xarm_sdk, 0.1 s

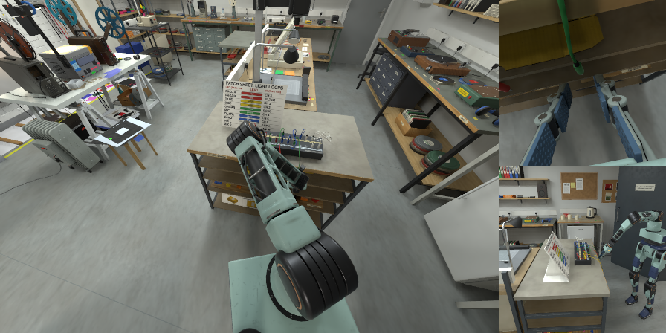R 515 -234 756, 47 -26 -84, -36 -93 9, 36. Base. Camera -4 123 1592, 64 -10 -76, -16 -99 0
arm.set_servo_cartesian([515.2, -233.7, 756.4, 173.8, -31.9, -17.8])
arm.set_gripper_position(220)
base.move(0.0, 0.0, 0.0)

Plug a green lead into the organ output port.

arm.set_servo_cartesian([522.3, -236.9, 753.0, 172.9, -32.2, -17.3])
arm.set_gripper_position(146)
base.move(0.1, -0.2, 0.0)
